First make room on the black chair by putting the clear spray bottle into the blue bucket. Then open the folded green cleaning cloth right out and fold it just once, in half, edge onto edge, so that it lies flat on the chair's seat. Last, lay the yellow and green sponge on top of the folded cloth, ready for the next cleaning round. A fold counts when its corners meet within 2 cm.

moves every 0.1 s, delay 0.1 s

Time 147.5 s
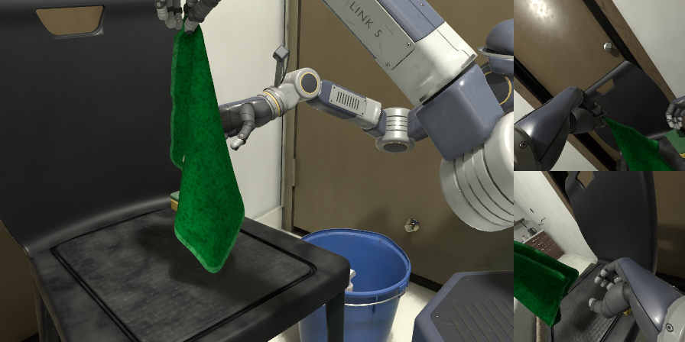C524 R483581470482539410402501520032t515523624i521570625m504571625r488571622l473572610e583597538 L477522425461582542555557439000t514459626i522447627m503451627r488453621l473451609e556547355

R491507494499488501500 L503515498500511500500e499508501
R495506492500492501500 L502515499500506500500
R498504494 L502511499
R499502496500499500500 L502507499500501500500
R500501498 L501503499
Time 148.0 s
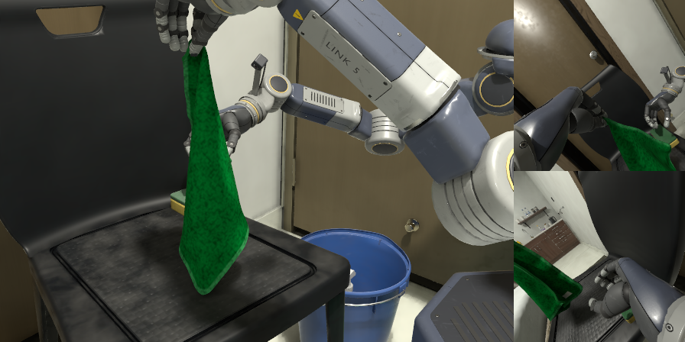C524 R479584467499538407400500501032t515523624i521570625m504571625r488571622l473572610e576596533 L478529424470582549543557430000t514459626i522447627m503451627r488453621l473451609e555552355

hold
hold
hold
hold
hold
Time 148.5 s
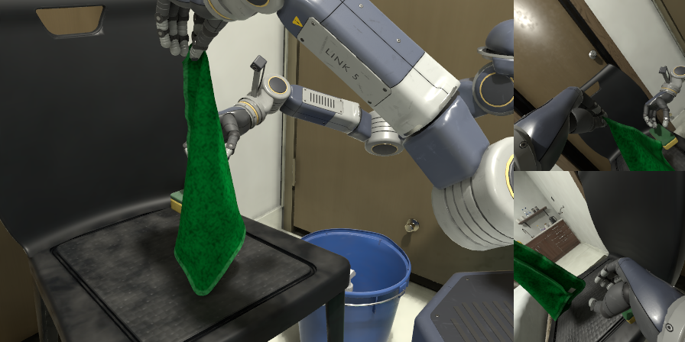C524 R479585467499538407400500501032t515523624i521570625m504571625r488571622l473572610e576596533 L478530424470582549543557430000t514459626i522447627m503451627r488453621l473451609e555553355

hold
hold
hold
hold
hold
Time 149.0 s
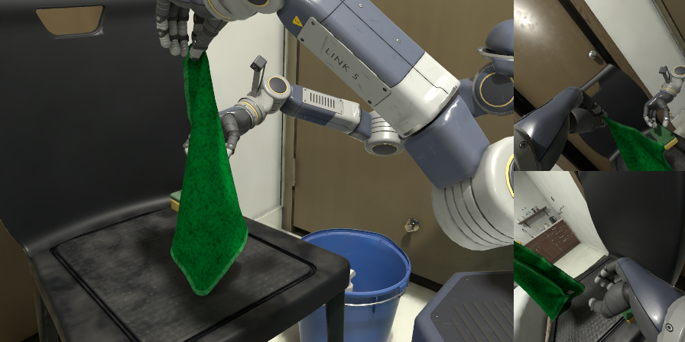C524 R479585467499538407400500501032t515523624i521570625m504571625r488571622l473572610e576596533 L478530424470582549543557430000t514459626i522447627m503451627r488453621l473451609e555553355

hold
hold
hold
hold
hold
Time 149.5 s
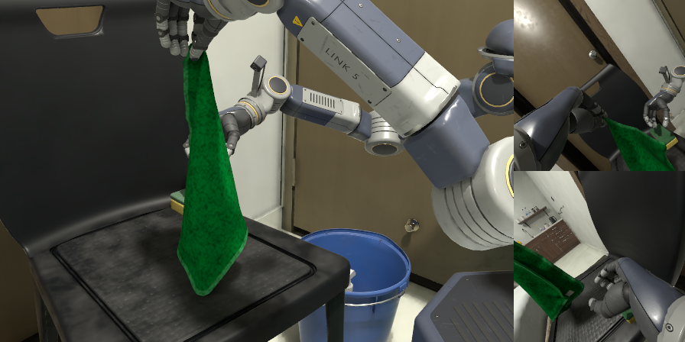C524 R479585467499538407400500501032t515523624i521570625m504571625r488571622l473572610e576596533 L478530424470582549543557430000t514459626i522447627m503451627r488453621l473451609e555553355

hold
hold
hold
hold
hold
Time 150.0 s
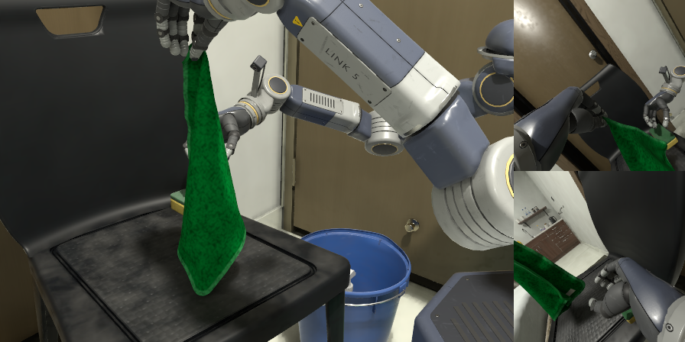C524 R479585467499538407400500501032t515523624i521570625m504571625r488571622l473572610e576596533 L478530424470582549543557430000t514459626i522447627m503451627r488453621l473451609e555553355

hold
hold
hold
hold
hold
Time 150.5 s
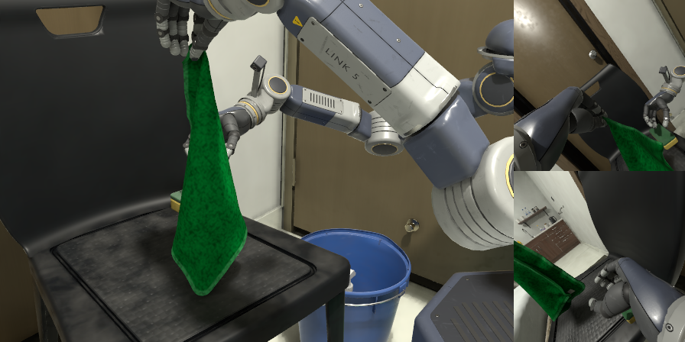C524 R479585467499538407400500501032t515523624i521570625m504571625r488571622l473572610e576596533 L478530424470582549543557430000t514459626i522447627m503451627r488453621l473451609e555553355

hold
hold
R504493493502500500500r500498500l500499500
R508487485504500500500t500505499i500498500m500499500r500496500l500496500e496487506
R509484482506500500500t500503500i500497500m500497500l500498500
R509484482506500500500i500499500m500499500r500497500l500497500
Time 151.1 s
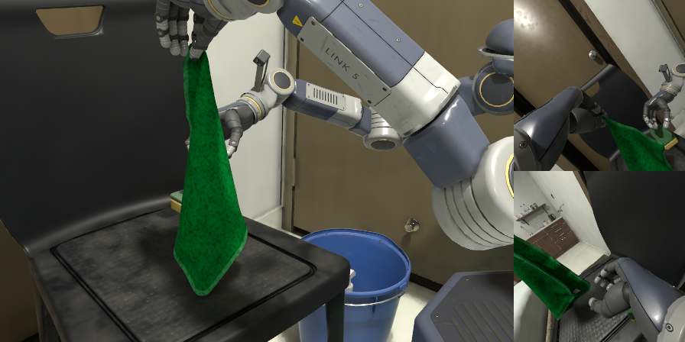C524 R481582462500542409400501501029t515526624i521569625m504570625r488568622l472570610e575594534 L478530424470582549543557430000t514459626i522447627m503451627r488453621l473451609e555553355

R508489481504500500500t501507499i500497500m500498500
R506494482503500500500t500501500i500499500m501500500
R503499484t500506499i500496500m500498500
R501504485t499498501i500499500m500497500
R501506486t500503500i500498500m500499500
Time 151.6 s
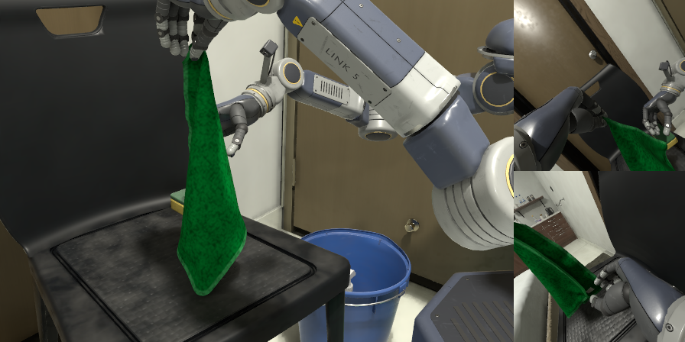C524 R484578453500547412400501501021t515531623i521565625m504568625r488566622l472568610e572588535 L478530424470582549543557430000t514459626i522447627m503451627r488453621l473451609e555553355

R501506487t500497501i500501500m500499500
R501506487m500499500
R501506488
R501503492e498499499
hold
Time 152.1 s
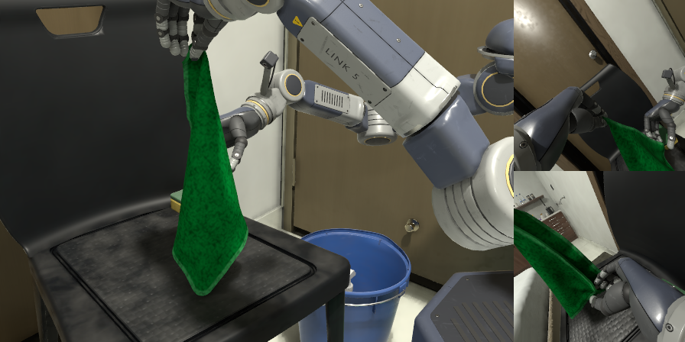C524 R484582446500547412400501501022t515528625i521566625m504565625r488566622l472568610e570590532 L478530424470582549543557430000t514459626i522447627m503451627r488453621l473451609e555553355

hold
hold
R501500500
hold
hold
hold
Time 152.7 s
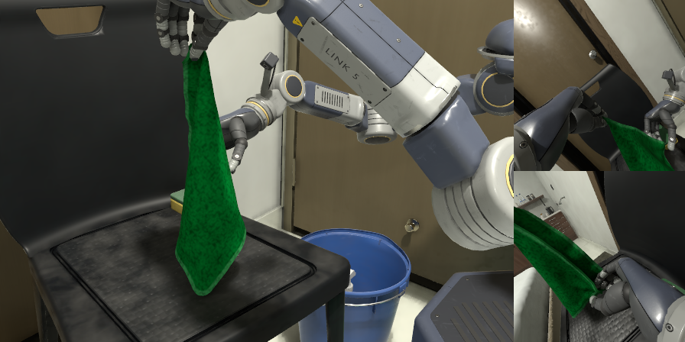C524 R484582446500547412400501501022t515528625i521566625m504565625r488566622l472568610e570589532 L478530424470582549543557430000t514459626i522447627m503451627r488453621l473451609e555553355

hold
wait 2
R501497500
R502496500t500505500i500496500m500496500r500495500l500495500
Rl500494500
Rt500505500i500495500m500495500r500494500l500494500
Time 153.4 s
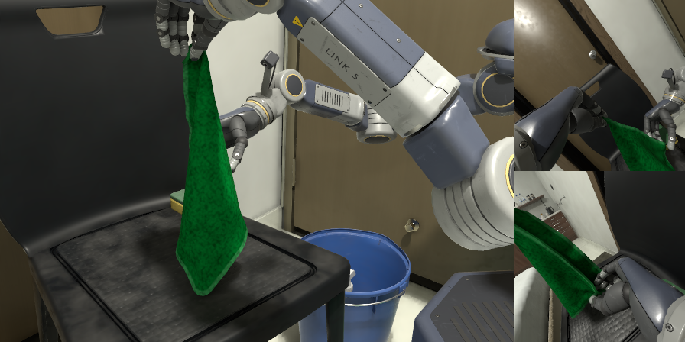C524 R484582446500547412400501501021t515529625i521565625m504564625r488565622l472567610e570589532 L478530424470582549543557430000t514459626i522447627m503451627r488453621l473451609e555553355

Rt500505500i500495500m500495500r500494500l500494500
Rt500505500i500495500m500495500r500494500l500494500
Rt500505500i500495500m500495500r500494500l500494500
Rt500505500i500495500m500495500r500494500l500494499
Rt500505500i500495500m500495500r500494500l500494499
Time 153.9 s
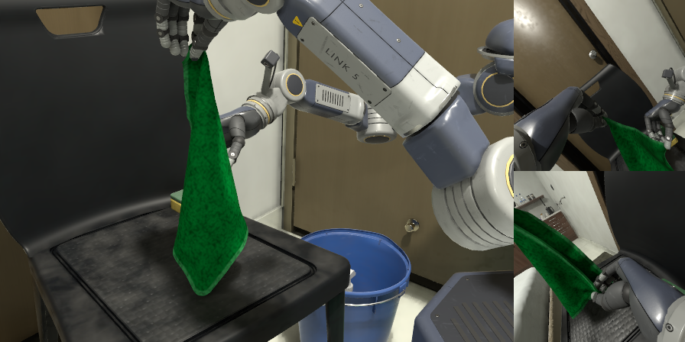C524 R484582446500547412400501501004t515537625i521557625m504556625r488555622l472557610e570589532 L478530424470582549543557430000t514459626i522447627m503451627r488453621l473451609e555553355

Rt500506500i500494500m500495500r500494499l500494500
R501499500t500507499i500493499m500495500
Rt500508499i500492498m500494500l501498500
Rt500510497i499492498m500497499
Rt501518494i498489496m501496497
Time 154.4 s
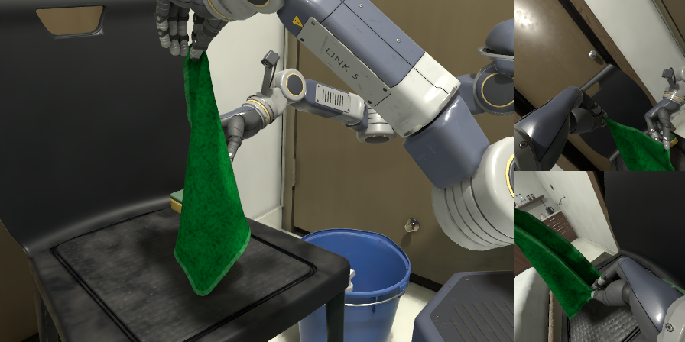C524 R484582446500547412400501501000t515539626i522553626m504550626r488547621l472549609e570589532 L478530424470582549543557430000t514459626i522447627m503451627r488453621l473451609e555553355

Rt502526491i498485494m501493496
hold
hold
hold
hold
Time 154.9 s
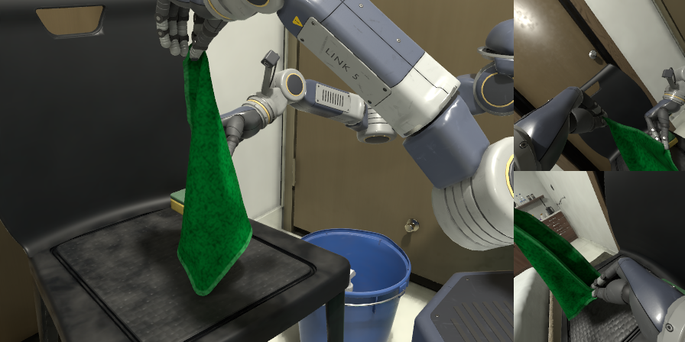C524 R484581446500547412400501501000t516542626i524551626m504550626r488547621l473549609e570589532 L478530424470582549543557430000t514459626i522447627m503451627r488453621l473451609e555553355

hold
hold
hold
hold
hold
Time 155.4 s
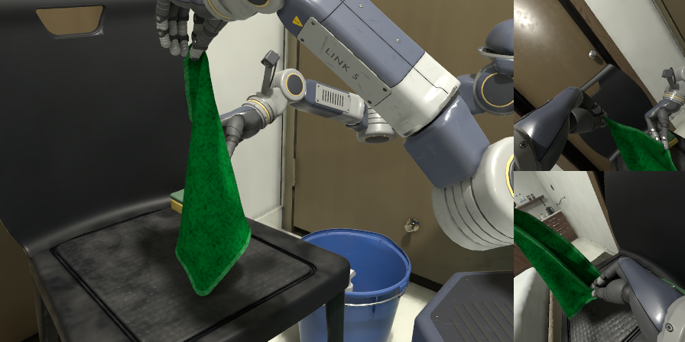C524 R484581446500547412400501501000t516542626i524551626m504550626r488547621l473549609e570589532 L478530424470582549543557430000t514459626i522447627m503451627r488453621l473451609e555553355

hold
hold
hold
hold
hold
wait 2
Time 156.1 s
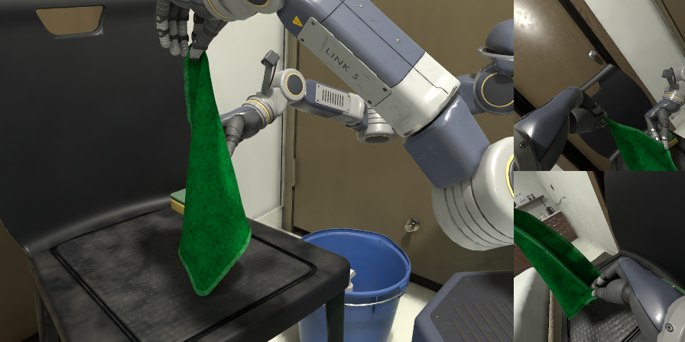C524 R484581446500547412400501501000t516542626i524551626m504550626r488547621l473549609e570589532 L478530424470582549543557430000t514459626i522447627m503451627r488453621l473451609e555553355

hold
hold
hold
hold
R500497502501500501500 L501498499500499500500
R499495504502500502500 L501496499500496500500
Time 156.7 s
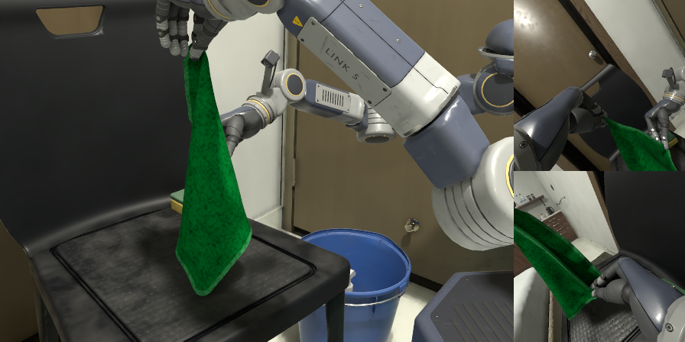C524 R484581446500547412400501501000t516542626i524551626m504550626r488547621l473549609e570589532 L478530424470582549543557430000t514459626i522447627m503451627r488453621l473451609e555553355

R497491506504500503500 L500493499499492499500
R495487508506500504500 L499491498499489498500
R493484510508500506500 L498490496500486498500
R492484511509500506500 L498491494500484498500
R490484510509500506500 L497493493499483497500
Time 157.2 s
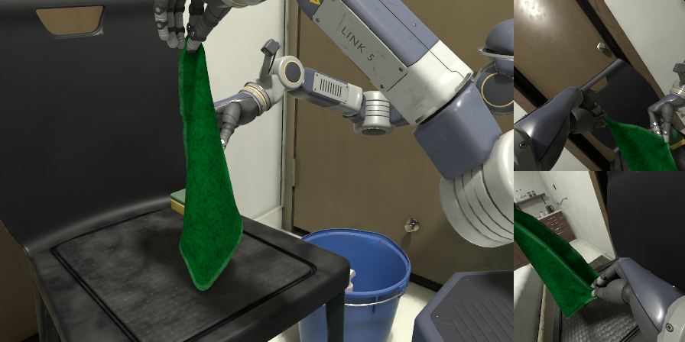C524 R481576450496555416400494501000t516542626i524551626m504550626r488547621l473549609e569584534 L477527423464583542556555438000t514459626i522447627m503451627r488453621l473451609e557550353

R488485510509500507500 L496496493499483497500
R487486508509500507500 L496498491499483498500
R486485506510500507500e491479498 L495499489499483497500e505485496
R485484504510500507500 L494499487499483497500
R484483502509500507500 L494498487499483497500
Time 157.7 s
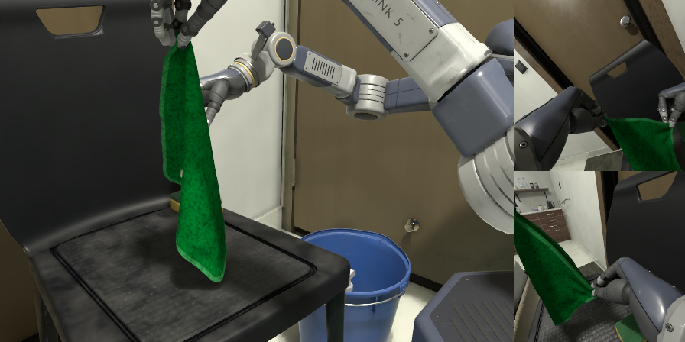C524 R474569456489568428402482498000t516543626i524552626m504550626r488547621l473549609e564574534 L474525418458586528576551459000t514459626i522447626m503451627r488453621l473451609e559543350

R483482501509500507500 L494499486499483497500
R482481500510501507500 L493500485499483498500
R481481498511501508500 L492502484499482498500
R480483496512500508500 L492505483499482497500
R479485494513500509500 L491510483499483497500
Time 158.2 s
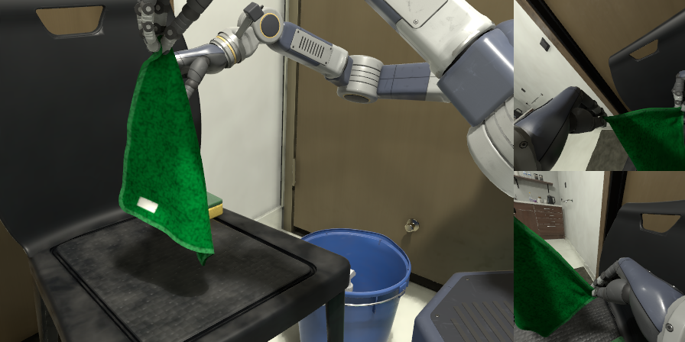C524 R463559457479579442405469493000t516543626i524552626m504550626r488547621l473549609e558563528 L469526409455589512588546486000t514459626i522447626m503451627r488453621l473451609e560536352

R478487492513501510500e489480482 L491515482499483497500e499495506
R478487490513501510500e489480479 L491518480499483497500
R478486488513500510500e489483475 L490518481499483498500
R478485486514500510500e490484472 L489520481499483498500
R478485484514500510500e490482469 L490521482499484497500
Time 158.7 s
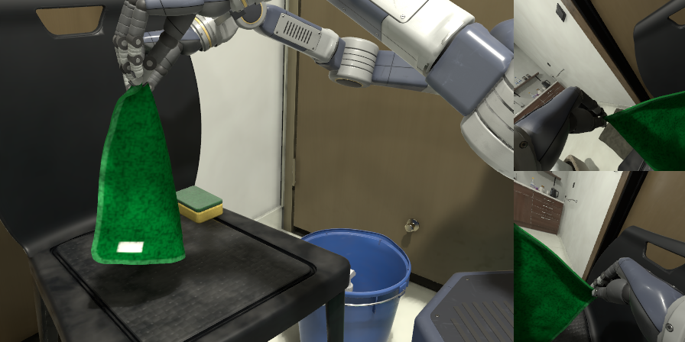C524 R450552453465586463411456484000t516543626i524552626m504550626r488547621l473549609e551552517 L463534398459591496590541516000t514458626i522447626m503451627r488453621l473451609e559534355

R482486483513500510500e492485471 L491519484499487498500
R486489486510501509500 L493518486499489498500
R491493490507501506500 L495513491499493499500
R495495493504500503500 L497507495500496500500
R499497497502500502500 L500503498500498500500
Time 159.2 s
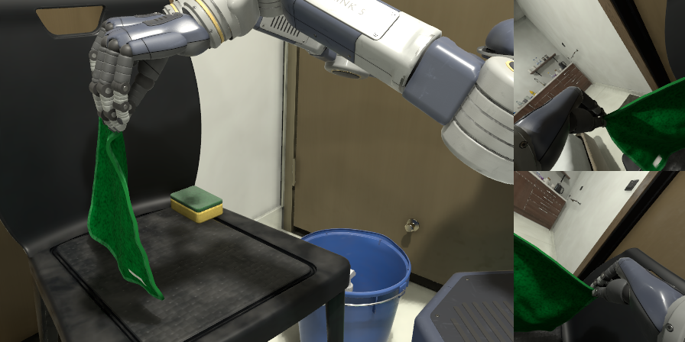C524 R440546446451585482419448474000t516543626i524552626m504550626r488547621l473549609e547544503 L458545390465593485585538535000t514458626i522447626m503451627r488453621l473451609e557536360

R501499499
hold
hold
hold
R501499500
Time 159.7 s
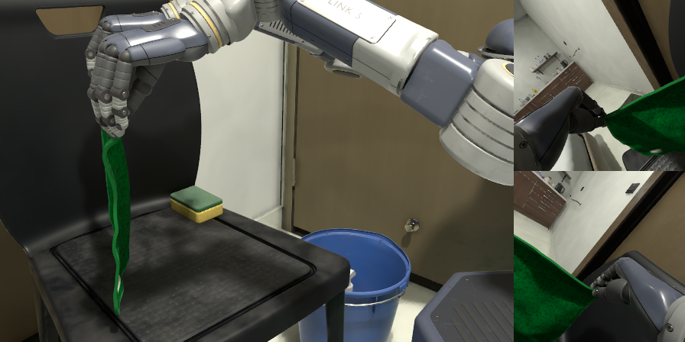C524 R439546445450585483420447473000t516544625i524552626m504550626r488547621l473549609e547544502 L458546389465593485585538537000t514458626i522447626m503451627r488453621l473451609e557536360

hold
hold
hold
hold
hold
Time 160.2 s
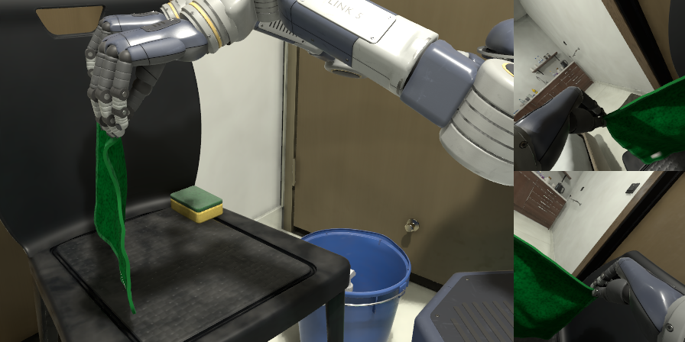C524 R439546445450585483420447473000t516544625i524552626m504550626r488547621l473549609e547544502 L458546389465593485585538537000t514458626i522447626m503451627r488453621l473451609e557536360

hold
hold
hold
hold
hold
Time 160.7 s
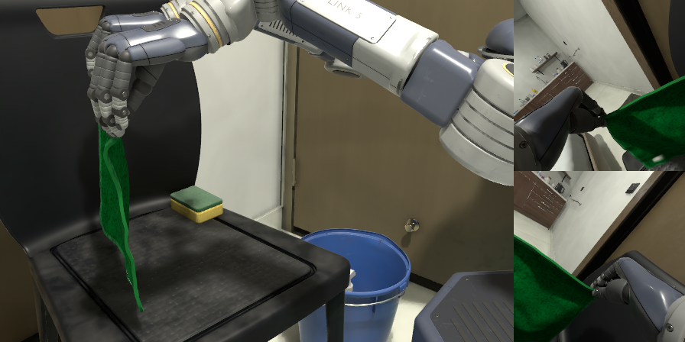C524 R439546445450585483420447473000t516544625i524552626m504550626r488547621l473549609e547544502 L458546389465593485585538537000t514458626i522447626m503451627r488453621l473451609e557536360

hold
hold
hold
hold
hold
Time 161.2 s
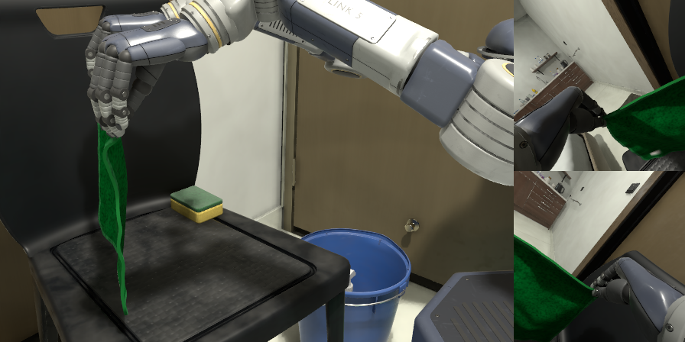C524 R439546445450585483420447473000t516544625i524552626m504550626r488547621l473549609e547544502 L458546389465593485585538537000t514458626i522447626m503451627r488453621l473451609e557536360

hold
hold
hold
hold
hold
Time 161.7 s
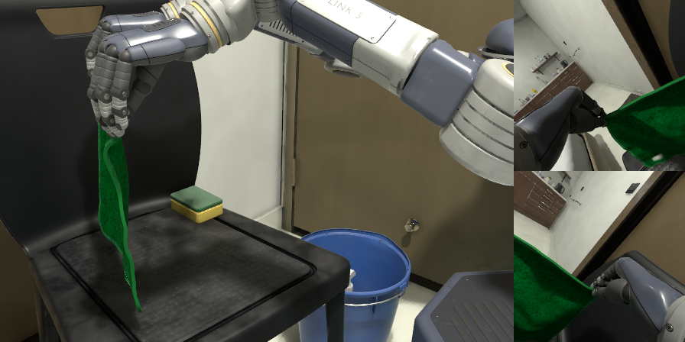C524 R439546445450585483420447473000t516544625i524552626m504550626r488547621l473549609e547544502 L458546389465593485585538537000t514458626i522447626m503451627r488453621l473451609e557536360

hold
hold
hold
hold
hold
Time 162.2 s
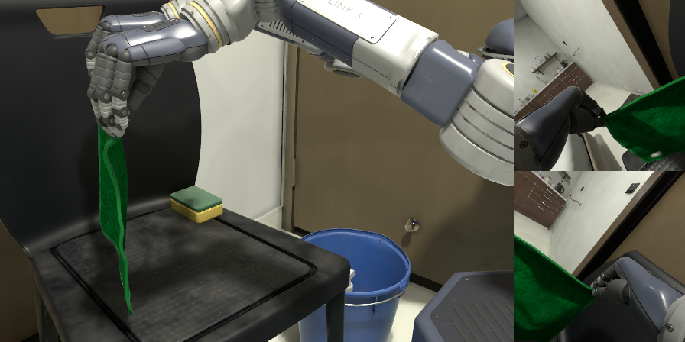C524 R439546445450585483420447473000t516544625i524552626m504550626r488547621l473549609e547544502 L458546389465593485585538537000t514458626i522447626m503451627r488453621l473451609e557536360

hold
hold
hold
R504502501 L504502501
R509506502 L508506502
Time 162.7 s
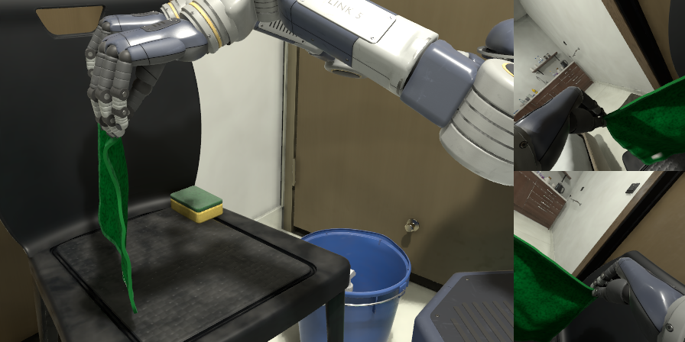C524 R439546445450585483420447473000t516544625i524552626m504550626r488547621l473549609e547544502 L458546389465593485585538537000t514458626i522447626m503451627r488453621l473451609e557536360

R515511505 L514511505500501500500
R521516508500500499500 L521516507
R526519510 L527519509500501501500
R530521510e512511532 L531522510500502501500e506510480
R531523510501500499500e513510530 L531523510499502501500e506509483
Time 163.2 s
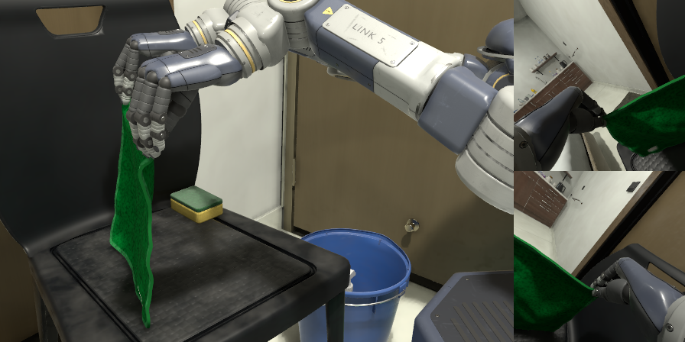C524 R450554449450585483419448473000t516544625i524552626m504550626r488547621l473549609e550549514 L469554393464592485585539535000t514458626i522447626m503451627r488453621l473451609e558541353

R531525510501500498500e513513527 L530525510e505511486
R529527510e514515525 L529527510500501500500
R528527510 L529528509500502501500
R528528509 L528528509
R528528509500499498500 L527528509499501500500
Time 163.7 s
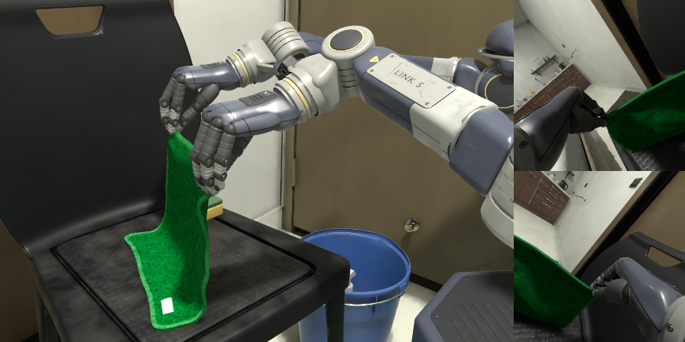C524 R466569454451586484419449473000t516544625i524552626m504550626r488547621l473549609e559556530 L485569398461591486585542532000t514458626i522447626m503451627r488453621l473451609e561547344

R527528510 L527528509499502500500e502513494
R527528509501500499500 L528528509500502501500e502512495
R527528508501500499500 L528528509500501501500e500512499
R527528509 L527529509499501501500e499513500
R527528510501500499500 L527529510499502501500
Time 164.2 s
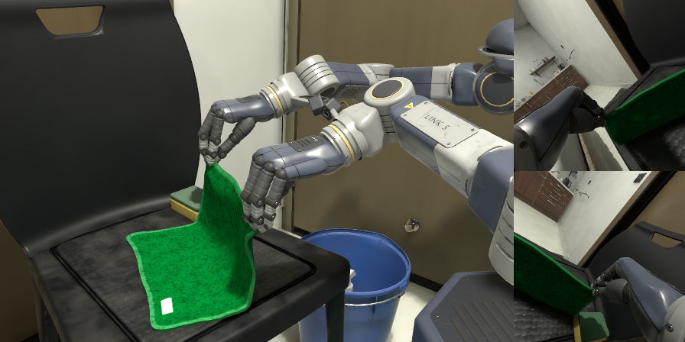C524 R481585459453587484418450472000t516544625i524552626m504550626r488547621l473549609e568568539 L500585403459590486585544529000t514458626i522447626m503451627r488453621l473451609e562555341

R527529510501500498500e521521511 L527528510
R527528509e523519511 L527528509500502500500
R526528509e525521510 L527529509500502501500
R526529509500500499500e527522508 L527529508499501501500
R526528508 L526528508499501501500
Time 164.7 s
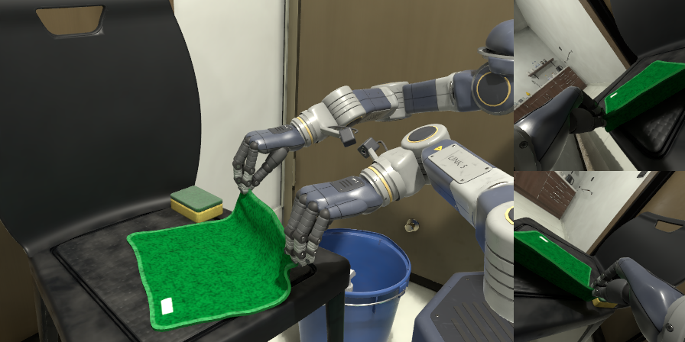C524 R496601465454588485417452472000t516544625i524552626m504550626r488547621l473549609e581581546 L515601408456589487585546526000t514459626i522447626m503451627r488453621l473451609e561563343

R523525507501500499500 L523526508
R519522506 L519523506500501500500
R514515504 L514516504
R508509502 L508509502500501500500
R504504501 L504504501e499499502
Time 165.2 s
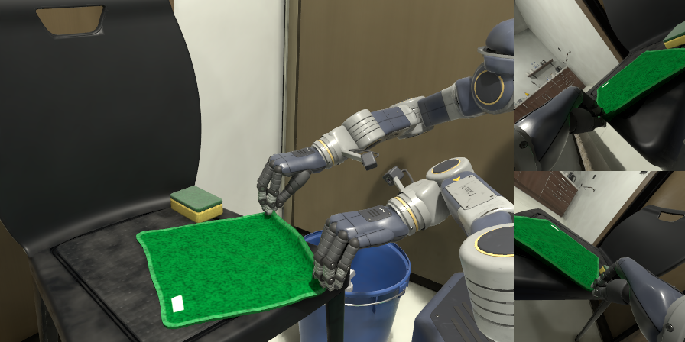C524 R507613468455588485417453472000t516544625i524552626m504550626r488547621l473549609e595592548 L525613412455588487585547524000t514459626i522447626m503451627r488453621l473451609e560572348

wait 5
R500500500
hold
R500500500
hold
hold
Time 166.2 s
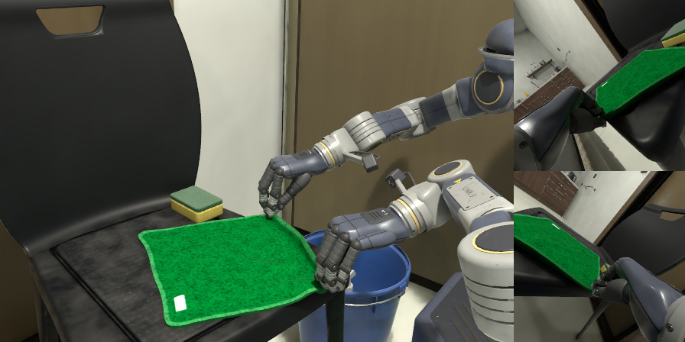C524 R507614468455588485416453472000t516544625i524552626m504550626r488547621l473549609e596592548 L526614412455588487585547524000t514459626i522447626m503451627r488453621l473451609e560572348

R499497500500500499500 L499497499
R497493499 L497494499500500499500
R494488497501500498500 L494489498501500497500
R490484496502500497500 L490484496502500495500
R487480495502500496500e472471500 L487480494502500494500
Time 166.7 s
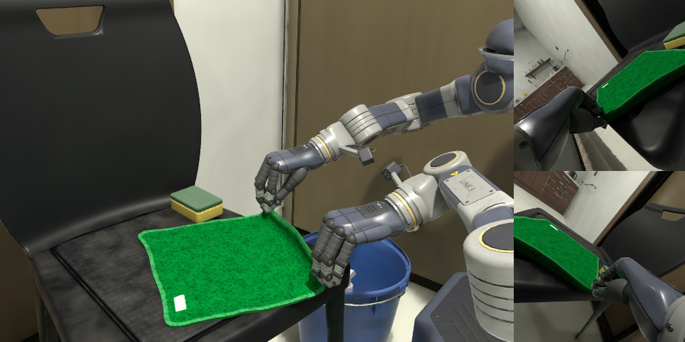C524 R505611468458590486415456471000t516544625i524552626m504550626r488547621l473549609e593589548 L524611411458590488587543524000t514459626i522447626m503451627r488453621l473451609e560570347

R485478495502500495500 L484478494502500493500
R483477494502500495500 L483477493502500492500e504486489
R482478493502500495500 L482478493502500492500e503486492
R482479493501500495500 L481479493503500493500e503488494
R481480493501500495500 L481480493503500493500
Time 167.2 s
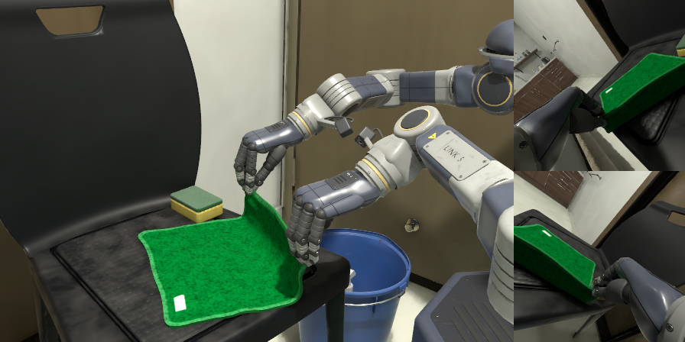C524 R496599465467594489411465470000t516544625i525552626m504550626r488547621l473549609e578573546 L515599408472596492592529526000t514458626i522447626m503451627r488453621l473451609e562564342

R479482493502500495500 L480481492502500492500
R478483492502500495500 L478483492502500492500
R477484492502500496500e480481483 L477484492503500493500
R477486492502500496500e481482481 L477486492503500493500e498493502
R476489491502500496500 L476489491502500493500e497492504
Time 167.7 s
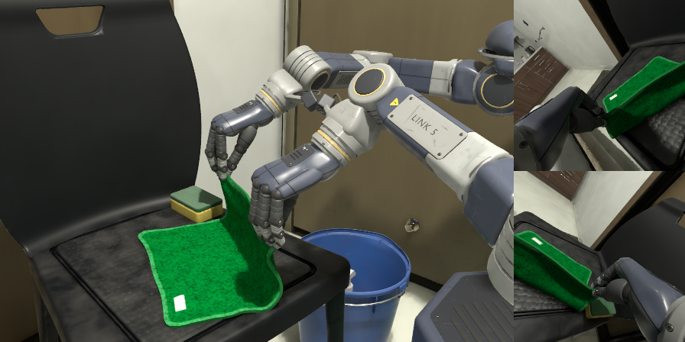C524 R484590461477597492408475469000t516544625i525552626m504550626r488547621l473549609e566561538 L503590404487599496595513527000t514458626i522447626m503451627r488453621l473451609e562559341

R475493491502500496500 L475493491502500493500e496495505
R474500491502500495500 L475500491502500493500e495499507
R474504491502500495500 L475504491502500493500e494501509
R476508491502501496500 L475508491503500493500e494502510
R477512492501501496500 L477512491502500493500
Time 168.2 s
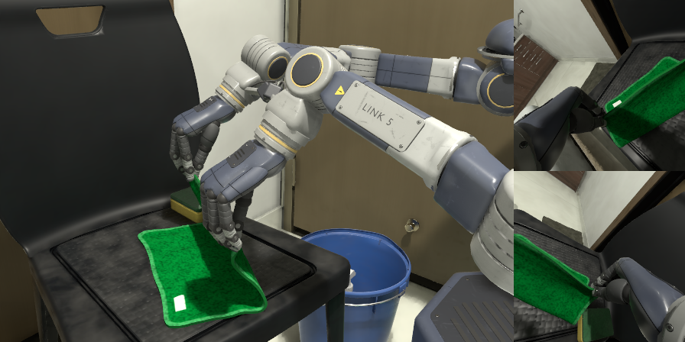C524 R469590456487599496406486468000t516544625i525552626m504550626r488547621l473549609e555556525 L489590400502600500596498527000t514458626i522447626m503451627r488453621l473451609e560557345

R480516493501500496500 L480516492501500494500
R483519495502500497500 L483520494502500495500
R484520495502500498500 L484521494502500496500
R484521495501500498500 L484521493501500497500
R484521495500500498500 L485521494501500497500
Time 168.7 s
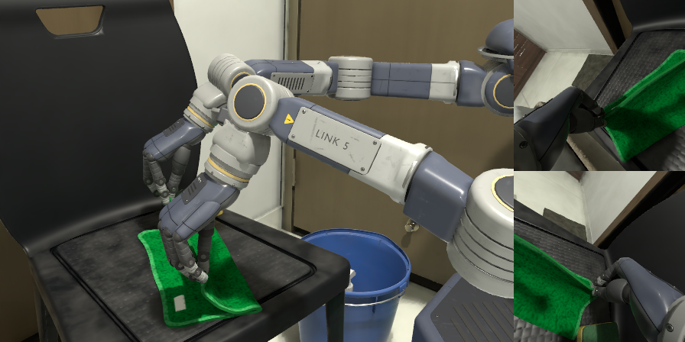C524 R459600452494600498406494468000t516544625i525552626m504550626r488547621l473549609e549559511 L478600396514599504595486526000t514458626i522447626m503451627r488453621l473451609e557560351

R486521495501500498500 L486522494501499497500
R488520496 L488519495501500497500
R490516497501500499500 L491516496500500498500
R494511499 L494511497500500499500
R497506499 L497507498
